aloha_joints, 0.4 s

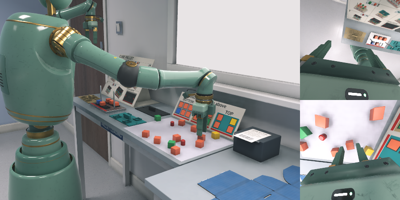R joints 53 62 -34 55 101 -105 -97, 481 -617 44, 0 1 -100, 92 39 1, 37. L joints 138 64 -100 111 164 -135 99, 424 324 358, 0 0 -100, 0 -100 0, 110. Torso joints 255. Base. Camera -283 -1366 441, 55 80 -25, 83 -56 0
[2.410, 1.123, -1.739, 1.933, 2.860, -2.356, 1.725, 1.00, 0.922, 1.090, -0.601, 0.964, 1.771, -1.833, -1.694, 0.34, 0.255, 0.000, 0.000, 0.000]

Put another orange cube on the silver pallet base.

[2.410, 1.123, -1.739, 1.932, 2.860, -2.356, 1.725, 1.00, 0.899, 1.064, -0.601, 0.929, 1.733, -1.774, -1.732, 0.34, 0.255, 0.000, 0.000, 0.000]
